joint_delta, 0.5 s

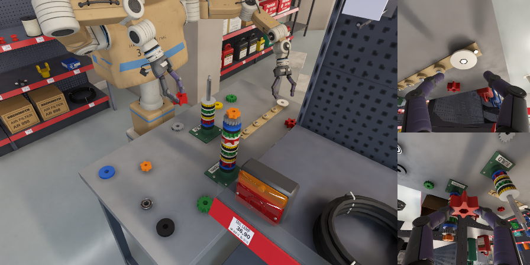R joints 126 31 -99 127 -70 1 74, 404 -146 275, 45 20 -87, -42 91 -1, 29, tips 0 -23 145, 0 23 146. L joints 95 58 -121 69 -35 19 -9, 522 463 64, 42 -25 -87, 50 87 -1, 75, tips 0 46 146, 0 -46 147. Torso joints 576. Base. Camera 987 -646 754, -53 55 -65, 71 70 1

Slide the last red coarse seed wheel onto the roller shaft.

R542357558363499588481485t500512496i500483494 L497499500499503500500500t500500500i500500500 T502
